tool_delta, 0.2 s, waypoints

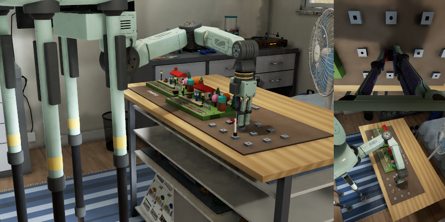R 262 437 1342, 0 100 0, 45 0 -89, 16. Base. Camera 478, 0 29 96, 100 0 0

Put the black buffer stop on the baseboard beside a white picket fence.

R499495479500500500492 B500500500
